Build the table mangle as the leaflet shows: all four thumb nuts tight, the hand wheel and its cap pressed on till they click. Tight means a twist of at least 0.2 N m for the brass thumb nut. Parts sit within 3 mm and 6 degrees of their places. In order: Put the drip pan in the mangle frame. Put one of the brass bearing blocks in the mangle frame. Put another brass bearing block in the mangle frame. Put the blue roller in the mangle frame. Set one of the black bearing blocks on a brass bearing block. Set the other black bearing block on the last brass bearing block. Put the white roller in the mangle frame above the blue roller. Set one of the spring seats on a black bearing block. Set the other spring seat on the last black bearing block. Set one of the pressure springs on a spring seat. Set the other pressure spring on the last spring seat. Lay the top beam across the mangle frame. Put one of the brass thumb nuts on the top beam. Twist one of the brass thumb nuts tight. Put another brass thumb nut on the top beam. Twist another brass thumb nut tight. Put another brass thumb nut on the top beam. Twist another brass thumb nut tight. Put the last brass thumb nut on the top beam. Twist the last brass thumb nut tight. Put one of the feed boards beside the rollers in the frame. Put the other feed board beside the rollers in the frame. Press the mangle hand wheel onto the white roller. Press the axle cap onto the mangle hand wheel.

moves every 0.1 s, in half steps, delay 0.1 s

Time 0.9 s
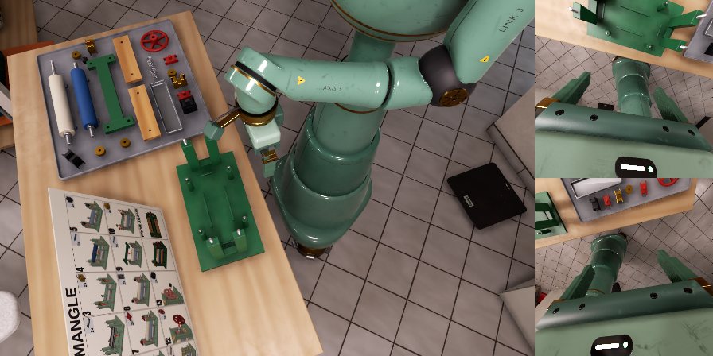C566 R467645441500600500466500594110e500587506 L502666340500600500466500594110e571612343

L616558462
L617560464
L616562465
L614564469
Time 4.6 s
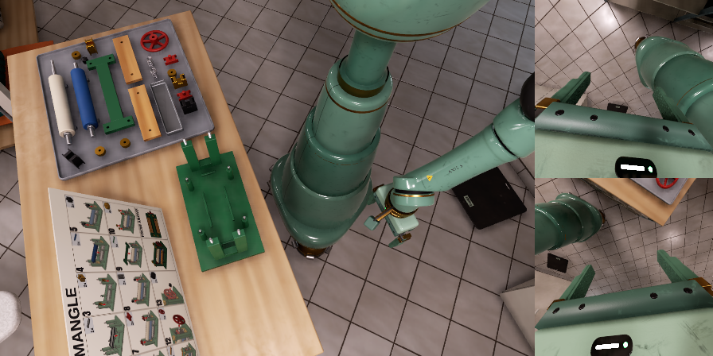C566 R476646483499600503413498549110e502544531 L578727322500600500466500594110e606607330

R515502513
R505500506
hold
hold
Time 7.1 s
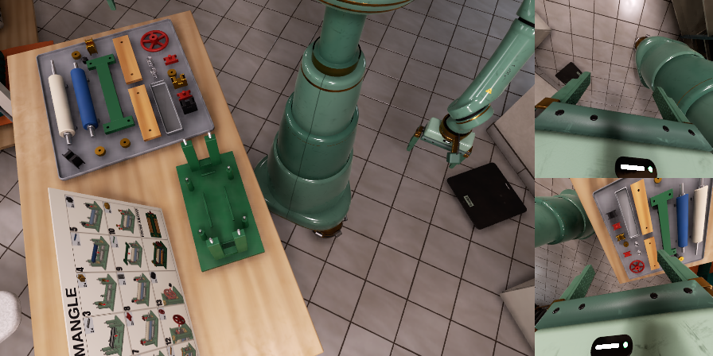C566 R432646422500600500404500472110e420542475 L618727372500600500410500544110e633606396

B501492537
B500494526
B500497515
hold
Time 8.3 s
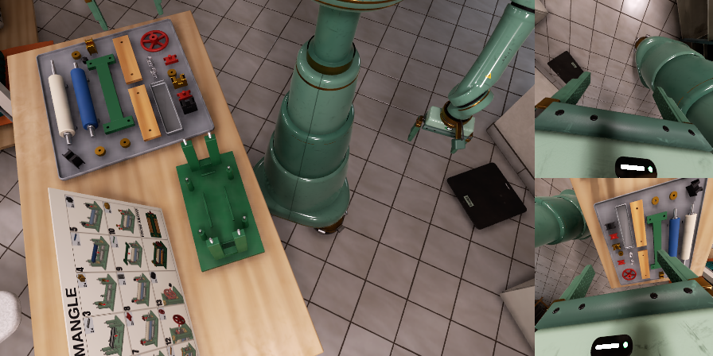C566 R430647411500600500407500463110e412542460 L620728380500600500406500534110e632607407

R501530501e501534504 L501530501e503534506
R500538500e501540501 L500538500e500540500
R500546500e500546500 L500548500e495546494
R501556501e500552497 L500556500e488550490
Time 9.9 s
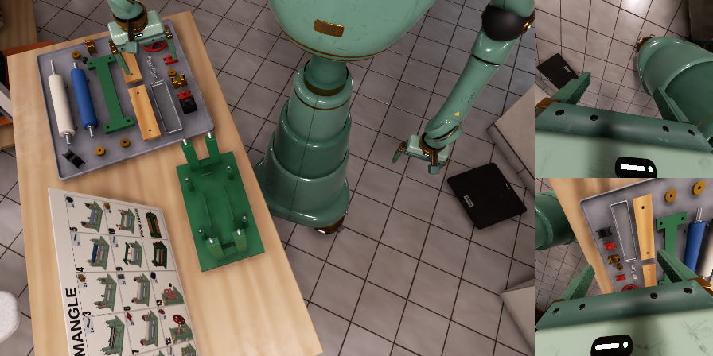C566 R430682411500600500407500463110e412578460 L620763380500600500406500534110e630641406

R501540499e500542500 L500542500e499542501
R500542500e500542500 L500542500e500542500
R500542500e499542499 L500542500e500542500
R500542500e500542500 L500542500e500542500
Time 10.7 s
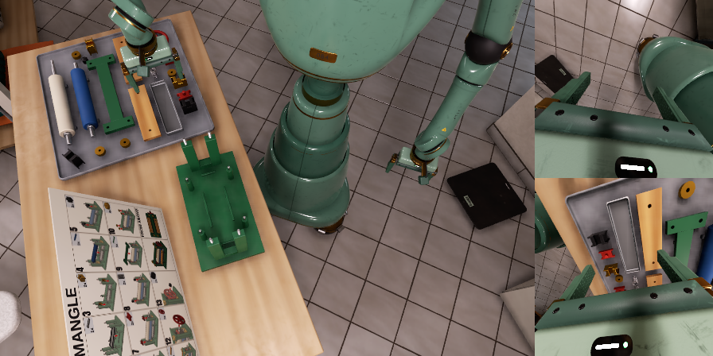C566 R431700411500600501407500463110e412596460 L620781381500600500406500534110e630659406

R500542500e499542499 L500542500e501542501
R500536500e499538501 L500536500e505540506
R500526500e500530503 L500528500e511534512
R500516500e500520503 L500518500e505522509
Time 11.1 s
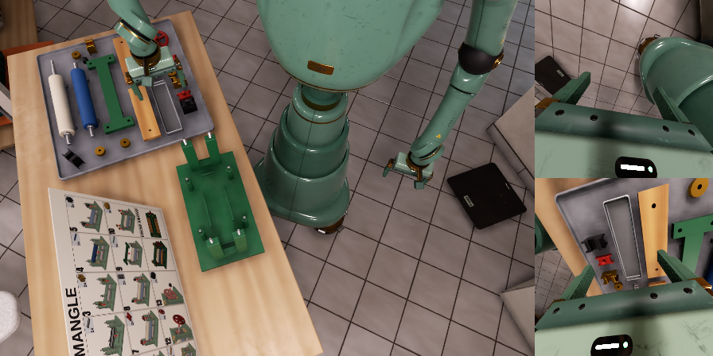C566 R431708411500600500407500463110e411604460 L620789381500600500406500534110e630667406

R500508500 Le500510503
hold
hold
hold
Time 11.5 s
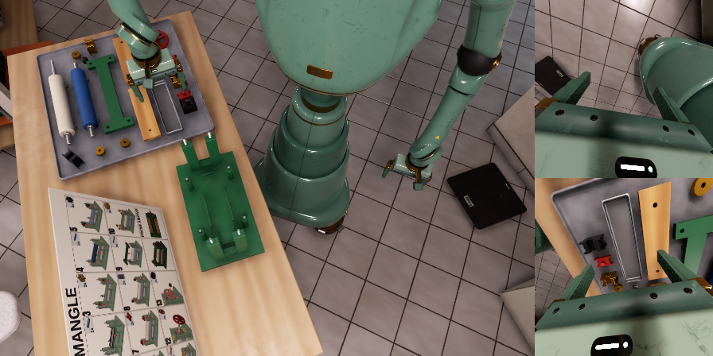C566 R431710411500600500407500463110e411606460 L620791380500600500406500534110e631670408

hold
R496502496500500500460
R490508493499500501460
R492526494499500501460
R497542500500500500483
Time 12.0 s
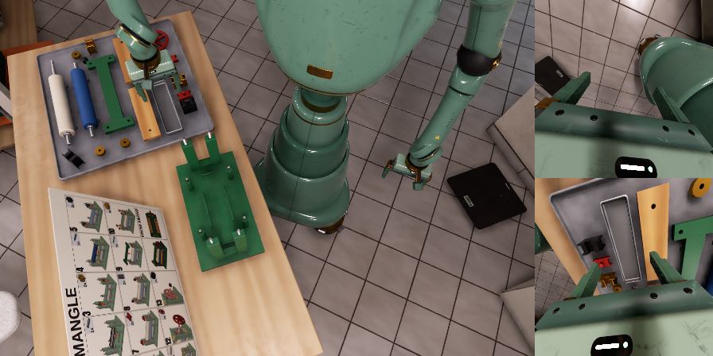C566 R430711410500600500407500463071e411607460 L620791380500600500406500534110e631670407

R500546500
R500542500
R500538500
R501532501
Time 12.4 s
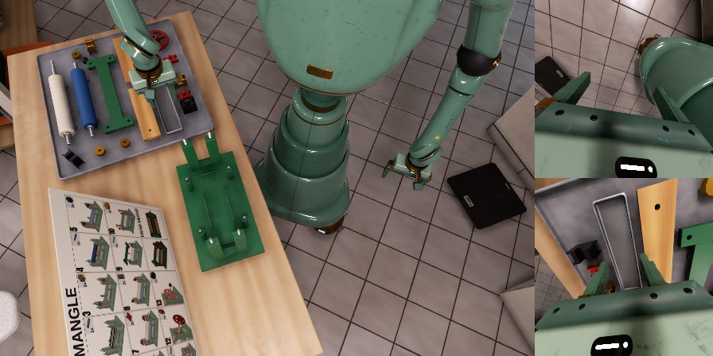C566 R429719410500600500407500463054e412614457 L620791380500600500406500534110e631670407

R500522500
R500514500
R500508500
hold
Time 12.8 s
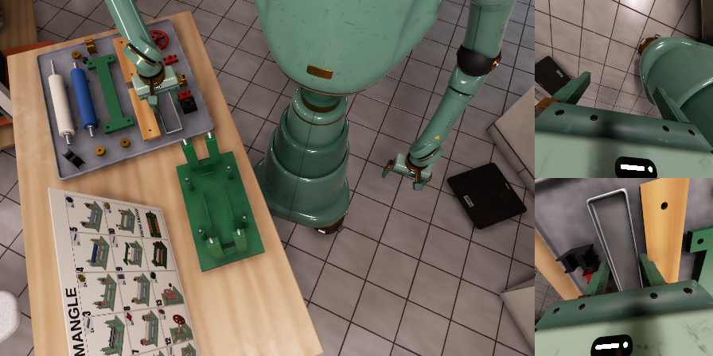C566 R429725410500600500407500463054e412617456 L620791380500600500406500534110e631670407

R500500500
hold
R500500500500500500494
hold
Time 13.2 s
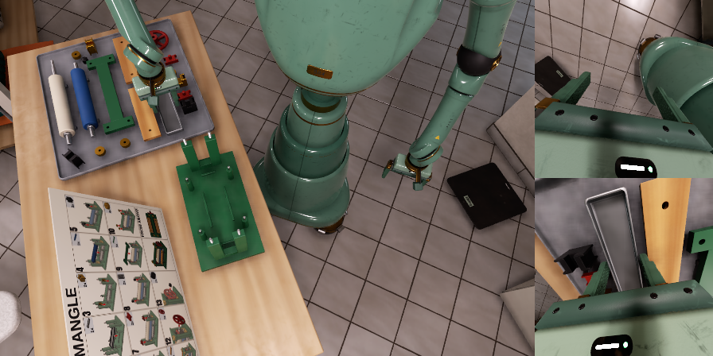C566 R429726410500600500407500463054e412618456 L620791380500600500406500534110e631670407

R500500500500500500494
hold
R500498500
R500488500
R500476500
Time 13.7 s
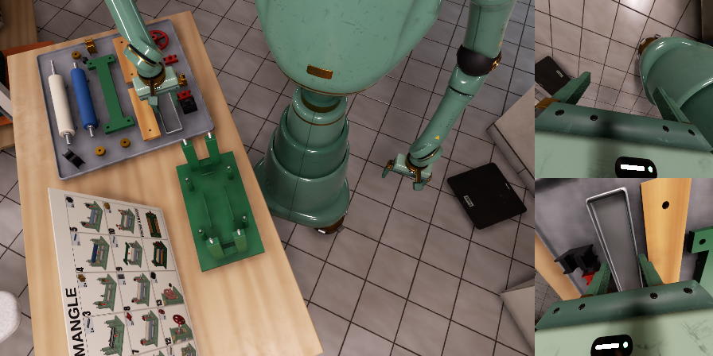C566 R429726410500600500407500463049e412618456 L620791380500600500406500534110e631670407

R500464500
R500452500
R500440500
R500438500
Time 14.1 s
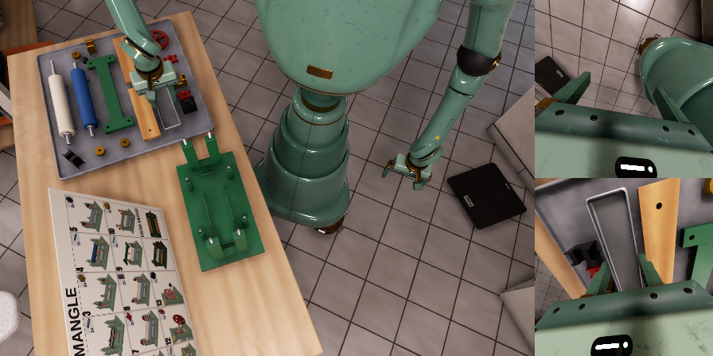C566 R429719410500600500407500463049e412613458 L620791380500600500406500534110e631670407

R500458500
hold
hold
hold
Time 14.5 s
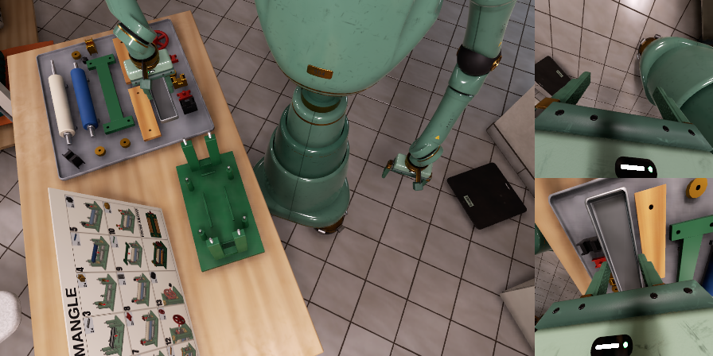C566 R429710410500600500407500463049e411606460 L620791381500600500406500534110e631670407

R501470499
R501438499
R502406496
R503390494
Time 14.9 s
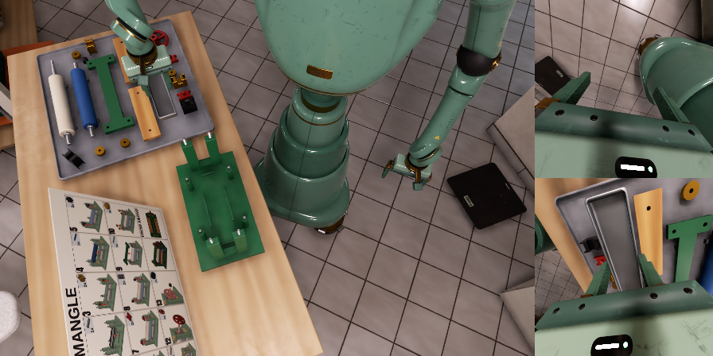C566 R429704410500600500407500463049e412602462 L620791380500600500406500534110e631670407

R506378489
R508374485e517442533
R513374479500502500500e518456530
R515376475e514470520
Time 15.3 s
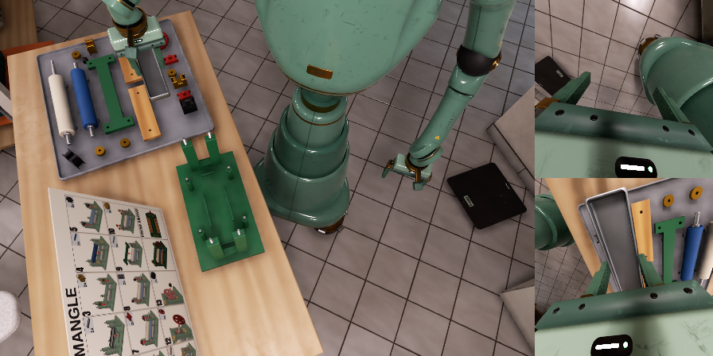C566 R430680407499600500407499463049e414588468 L620791380500600500406500534110e631670407

R518378467
R520380460
R524390453501502499500
R528398448
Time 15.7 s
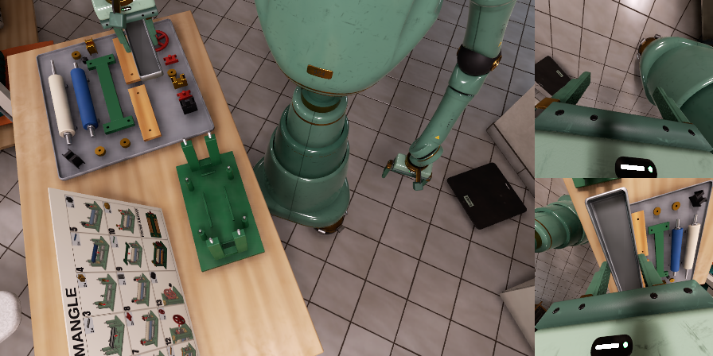C566 R434654401499600500407499464049e416584470 L620791381500600500406500534110e631670408

R530414447500502497500e464614404
R528430446e474622379
R529440440e484572375
R532450434500500503500e492512384
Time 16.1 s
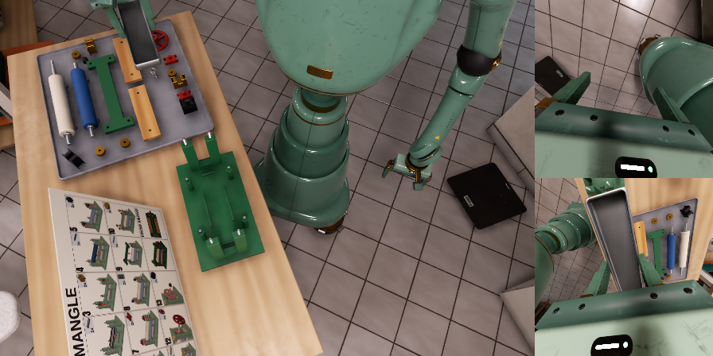C566 R439637392501600500406500465049e409603453 L620791380500600500406500534110e631670408

R537458432500502503500e497476401
R540464432e502466412
R546478421499502499500e511470407
R555498404499502499500e523472393
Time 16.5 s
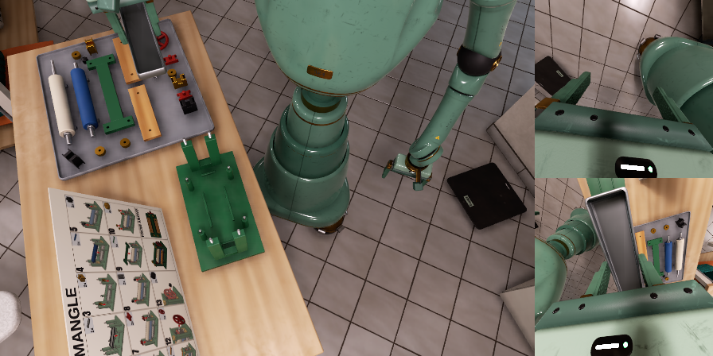C566 R446627377500600500406500466049e409601431 L620791380500600500406500534110e631670407

R560524394e530480395
R558548396497502500500e534504405
R552572410496504498500e535536420
R546588421e536564433
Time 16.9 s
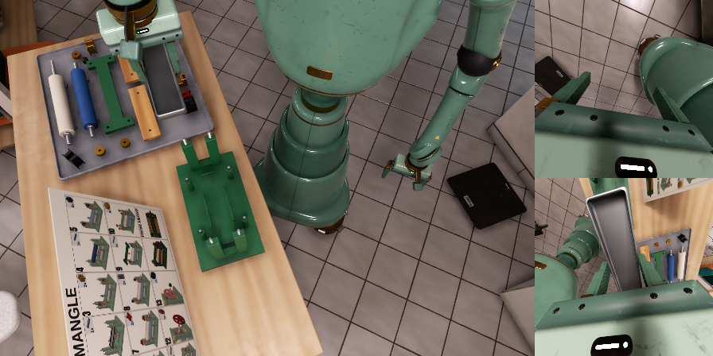C566 R457631357499600501405500467049e414597410 L620791380500600500406500534110e631671408

R539602433
R534610440 L500500500
R530616450497502500500
R527620458
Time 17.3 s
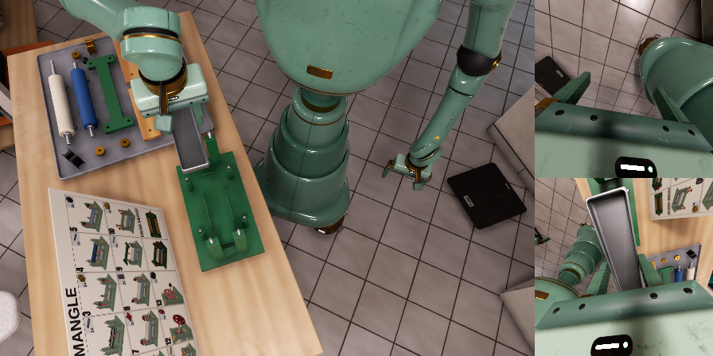C566 R465651342500600501405500469049e421611397 L620791381500600500406500534110e631670407

R522624468e540596493
R518626472497502497500
R515628478
R512628483e546586514
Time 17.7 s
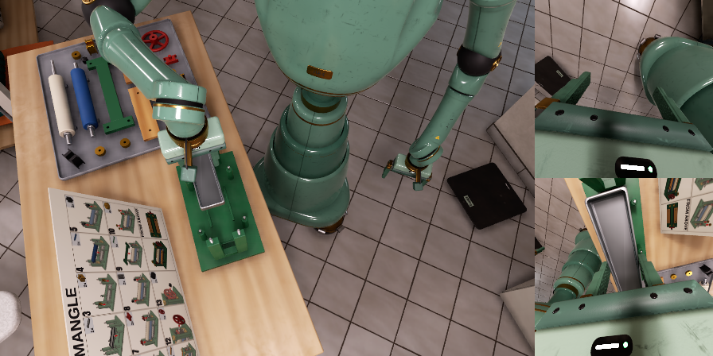C566 R469676334500600501405500470049e430629394 L620791380500600500406500534110e631670408

R507624490e546580520
R506616495
R503598497
R501576499
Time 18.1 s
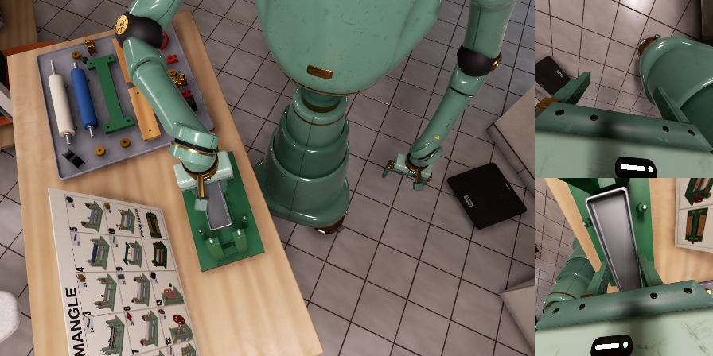C566 R471698331500600501405500470049e439644396 L620791380500600500406500534110e631670407

R500548500
hold
R500504503
hold
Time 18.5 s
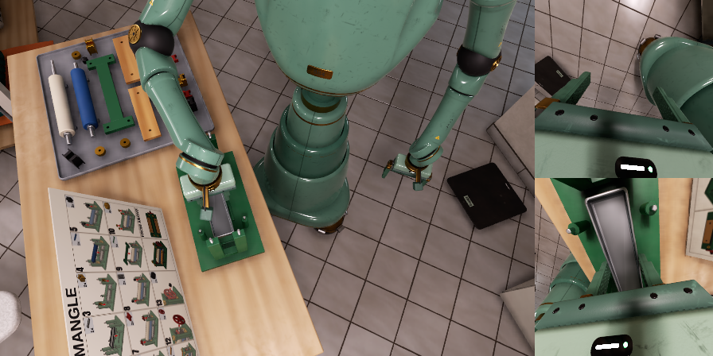C566 R471712331500600500405500470049e443648397 L620791380500600500406500534110e631670407

hold
hold
R503516503
R504530504501500501500
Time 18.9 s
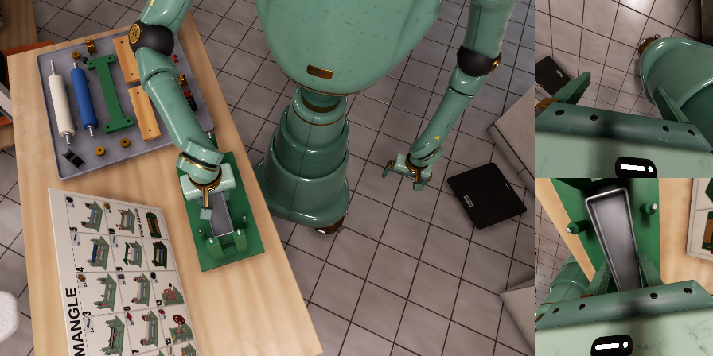C566 R471712331500600500404500470049e442648397 L620791380500600500406500534110e631670407

R504536504
R500534500
R500528500
R500518500
